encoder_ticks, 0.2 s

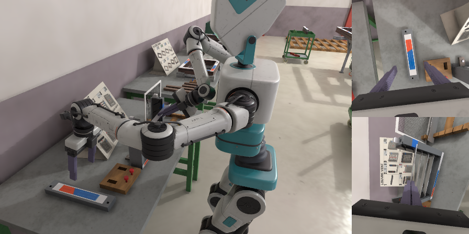R joints 120 -6 -115 130 -123 90 51, 413 8 236, 82 -1 -57, -57 1 -82, 1. L joints 90 56 -89 76 85 -80 -159, 580 399 173, 20 0 -98, 0 -100 0, 95. Torso joints 361. Base. Camera 47 966 772, 26 -84 -47, -95 -30 2
3416,1985,739,3523,652,3076,2628,1,3068,2682,1034,2917,3019,1139,238,95,361,0,0,2048

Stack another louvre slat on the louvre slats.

3412,1987,730,3517,642,3069,2626,0,3068,2682,1034,2918,3019,1139,238,95,361,0,0,2048
